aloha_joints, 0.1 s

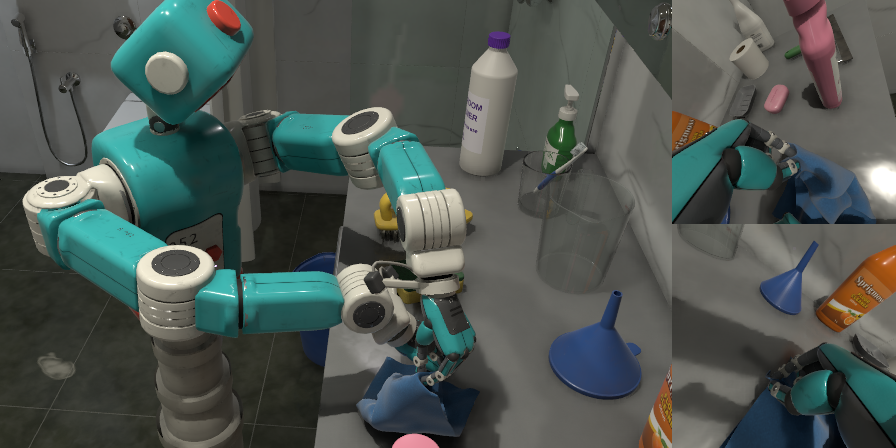R joints 97 -3 -97 58 -90 44 -144, 425 136 28, -17 26 -95, 84 54 0, 0, tips 9 28 80, 11 36 81, 4 30 42, -7 28 37, -14 28 34. L joints 117 13 -107 48 109 -65 40, 489 42 126, -18 -27 -95, -98 0 19, 0, tips 8 -26 81, 11 -36 82, 4 -30 42, -6 -28 37, -14 -28 34. Torso joints 323. Camera 789 -336 654, -62 53 -58, 65 76 1
[2.038, 0.230, -1.874, 0.837, 1.905, -1.137, 0.693, 0.00, 0.008, -0.026, 0.081, 0.011, -0.036, 0.082, 0.004, -0.030, 0.042, -0.006, -0.028, 0.037, -0.014, -0.028, 0.034, 1.692, -0.049, -1.694, 1.008, -1.574, 0.765, -2.518, 0.00, 0.009, 0.028, 0.080, 0.011, 0.036, 0.081, 0.004, 0.030, 0.042, -0.007, 0.028, 0.037, -0.014, 0.028, 0.034, 0.323]

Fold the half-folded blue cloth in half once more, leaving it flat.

[2.038, 0.230, -1.875, 0.839, 1.904, -1.136, 0.695, 0.00, 0.012, -0.039, 0.076, 0.012, -0.026, 0.077, 0.004, -0.030, 0.042, -0.006, -0.028, 0.037, -0.014, -0.028, 0.034, 1.708, -0.026, -1.703, 1.058, -1.596, 0.753, -2.472, 0.00, 0.011, 0.037, 0.076, 0.012, 0.026, 0.077, 0.004, 0.030, 0.042, -0.007, 0.028, 0.038, -0.014, 0.028, 0.034, 0.323]
